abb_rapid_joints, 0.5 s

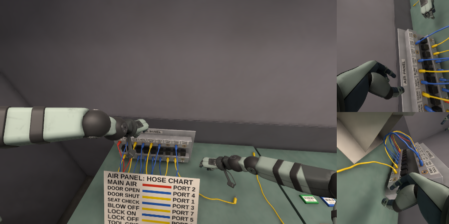R joints 101 47 43 99 6 -10 -119, 513 -165 936, 27 5 -96, 20 97 11, 17, tips 13 19 104, 12 60 105, 5 36 62, -8 34 55. L joints 156 36 41 128 43 10 -55, 497 179 1201, 35 32 -88, -77 63 -7, 17, tips 12 -19 105, 13 -60 105, 5 -36 62, -8 -34 55. Torso joints 837. Base. Camera 142 9 1587, 81 9 -58, 11 -99 0
T_ROB_R: MoveAbsJ [101.4,47.4,42.8,99.4,5.7,-10.1,-118.5], vmax, fine, tool0;
T_ROB_R: g_MoveTo 16.9;
T_ROB_R: Set_thumb [12.6,18.7,104.0];
T_ROB_R: Set_index [12.4,60.0,105.2];
T_ROB_R: Set_middle [5.2,36.3,62.1];
T_ROB_R: Set_ring [-8.3,33.8,55.5];
T_ROB_L: MoveAbsJ [155.5,36.4,41.0,127.8,43.4,9.7,-54.6], vmax, fine, tool0;
T_ROB_L: g_MoveTo 17.0;
T_ROB_L: Set_thumb [12.5,-18.7,104.7];
T_ROB_L: Set_index [12.5,-60.1,105.4];
T_ROB_L: Set_middle [5.1,-36.4,62.1];
T_ROB_L: Set_ring [-8.3,-33.7,55.1];
Set_torso [836.5];
Set_base [0.0,0.0,0.0];

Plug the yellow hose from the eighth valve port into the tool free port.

T_ROB_R: MoveAbsJ [104.6,54.3,39.1,103.1,7.2,-9.3,-119.0], vmax, fine, tool0;
T_ROB_R: g_MoveTo 16.8;
T_ROB_R: Set_thumb [12.4,18.0,104.0];
T_ROB_R: Set_index [12.3,59.5,105.2];
T_ROB_R: Set_middle [5.1,36.4,62.4];
T_ROB_R: Set_ring [-8.2,33.9,55.0];
T_ROB_L: g_MoveTo 17.5;
T_ROB_L: Set_thumb [12.2,-18.5,104.8];
T_ROB_L: Set_middle [5.0,-36.2,62.8];
T_ROB_L: Set_ring [-8.5,-33.8,54.3];
Set_base [0.1,-0.2,0.0];
